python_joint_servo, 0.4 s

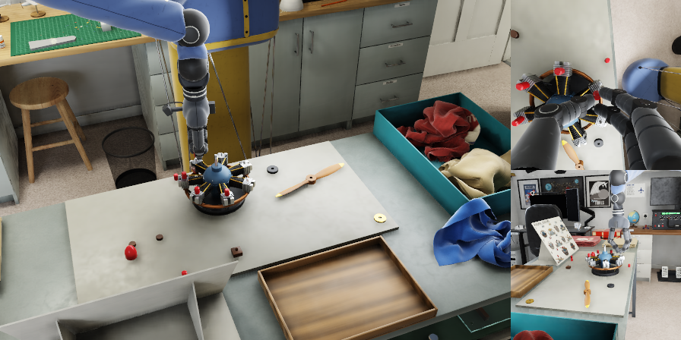R joints 109 46 -118 123 -72 5 -3, 617 -249 133, -4 -1 -100, -98 21 4, 1, tips 0 -13 176, 15 14 179, -15 8 176. Torso joints 730. Base. Camera 1807 -509 1014, -74 26 -62, 35 94 -1
arm.servo_j([1.896, 0.797, -2.060, 2.148, -1.265, 0.088, -0.052])
arm.gripper.move(0.001)
arm.move_thumb(0.000, -0.013, 0.176)
arm.move_index(0.015, 0.014, 0.179)
arm.move_middle(-0.015, 0.008, 0.176)
torso.move(0.730)
base.move(0.000, 0.000, 0.000)

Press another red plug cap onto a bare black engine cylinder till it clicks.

arm.servo_j([1.881, 0.785, -2.068, 2.151, -1.267, 0.053, -0.038])
arm.gripper.move(0.000)
arm.move_thumb(0.000, -0.010, 0.175)
arm.move_index(0.015, 0.007, 0.176)
